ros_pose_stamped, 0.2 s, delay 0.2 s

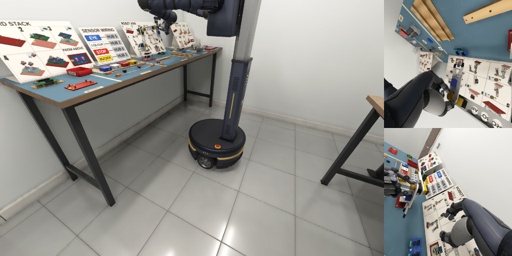R 700 -162 1102, 15 21 -97, 56 79 26, 34, tips 15 23 124, 23 71 125, 6 71 125, -10 40 66, -21 39 60. L 611 -26 1081, 100 0 1, 0 85 53, 7, tips 16 -32 124, 15 -62 125, 7 -45 63, -10 -42 56, -22 -42 51. Base. Camera -370 1203 1127, 39 -73 -55, -88 -48 2
right_pose: {position: {x: 0.6999, y: -0.1623, z: 1.1024}, orientation: {x: 0.300, y: 0.945, z: 0.124, w: 0.039}}
right_gripper: {position: 0.0336}
right_thumb: {thumb_x: 0.0146, thumb_y: 0.0227, thumb_z: 0.1242}
right_index: {index_x: 0.0235, index_y: 0.0711, index_z: 0.1251}
right_middle: {middle_x: 0.0064, middle_y: 0.0713, middle_z: 0.1249}
right_ring: {ring_x: -0.0096, ring_y: 0.0401, ring_z: 0.0659}
right_little: {little_x: -0.0215, little_y: 0.0394, little_z: 0.0598}
left_pose: {position: {x: 0.6112, y: -0.0264, z: 1.0807}, orientation: {x: 0.193, y: 0.678, z: 0.194, w: 0.682}}
left_gripper: {position: 0.0070}
left_thumb: {thumb_x: 0.0162, thumb_y: -0.0316, thumb_z: 0.1239}
left_index: {index_x: 0.0154, index_y: -0.0621, index_z: 0.1246}
left_middle: {middle_x: 0.0066, middle_y: -0.0451, middle_z: 0.0625}
left_ring: {ring_x: -0.0101, ring_y: -0.0422, ring_z: 0.0561}
left_little: {little_x: -0.0218, little_y: -0.0418, little_z: 0.0511}
base: {forward: 0.0000, left: 0.0000, turn_left: 0.000}

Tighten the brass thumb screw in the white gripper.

right_pose: {position: {x: 0.7001, y: -0.1605, z: 1.1025}, orientation: {x: 0.300, y: 0.945, z: 0.123, w: 0.039}}
right_thumb: {thumb_x: 0.0146, thumb_y: 0.0228, thumb_z: 0.1242}
right_index: {index_x: 0.0235, index_y: 0.0704, index_z: 0.1251}
right_ring: {ring_x: -0.0096, ring_y: 0.0402, ring_z: 0.0664}
right_little: {little_x: -0.0213, little_y: 0.0394, little_z: 0.0599}
left_pose: {position: {x: 0.6106, y: -0.0270, z: 1.0814}, orientation: {x: -0.053, y: 0.708, z: -0.053, w: 0.702}}
left_gripper: {position: 0.0116}
left_thumb: {thumb_x: 0.0162, thumb_y: -0.0286, thumb_z: 0.1239}
left_index: {index_x: 0.0154, index_y: -0.0651, index_z: 0.1246}
left_ring: {ring_x: -0.0103, ring_y: -0.0419, ring_z: 0.0572}
left_little: {little_x: -0.0214, little_y: -0.0417, little_z: 0.0513}
